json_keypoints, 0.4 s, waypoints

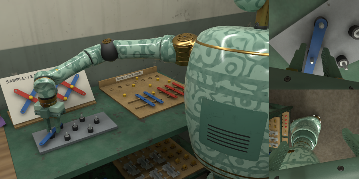R 344 -201 332, 0 0 -100, 0 -100 0, 110. L -273 655 41, 0 0 -100, 35 -94 0, 32. Base. Camera -804 -140 628, 74 53 -42, 57 -82 -3
{"right": {"points": [343.9, -201.0, 451.8, 343.7, -136.0, 331.8, 343.8, -266.0, 331.8]}, "left": {"points": [-272.7, 654.5, 161.1, -263.3, 630.2, 41.0, -281.8, 679.1, 41.1]}, "base": [0.0, 0.0, 0.000]}

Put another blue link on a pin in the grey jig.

{"right": {"points": [344.0, -201.1, 451.7, 343.8, -136.1, 331.7, 343.9, -266.1, 331.7]}, "left": {"points": [-268.6, 653.0, 182.1, -259.2, 628.7, 62.1, -277.7, 677.7, 62.1]}}
